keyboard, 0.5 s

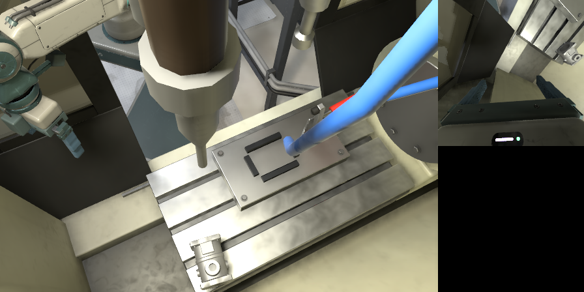R -324 633 309, 3 99 -12, 88 -9 -47, 110. Camera 943, 0 91 42, 100 0 0

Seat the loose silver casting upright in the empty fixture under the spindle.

> d94 f54 s88 k12 e25 l15
